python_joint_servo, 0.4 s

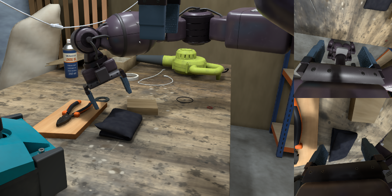R joints 125 48 -80 64 -78 105 -81, 824 -140 79, -37 -12 -92, -74 -56 37, 94. L joints 148 65 -75 113 -66 97 -97, 632 71 299, 0 0 -100, 0 -100 0, 94. Torso joints 53. Camera 521 518 344, 27 -90 -35, -96 -29 2
right.servo_j([2.177, 0.838, -1.401, 1.115, -1.366, 1.836, -1.418])
right.gripper.move(0.094)
left.servo_j([2.581, 1.127, -1.315, 1.968, -1.148, 1.693, -1.698])
left.gripper.move(0.094)
torso.move(0.053)

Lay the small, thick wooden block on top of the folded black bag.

right.servo_j([2.132, 1.024, -1.363, 1.404, -1.478, 1.717, -1.857])
left.servo_j([2.582, 1.126, -1.315, 1.967, -1.148, 1.693, -1.697])
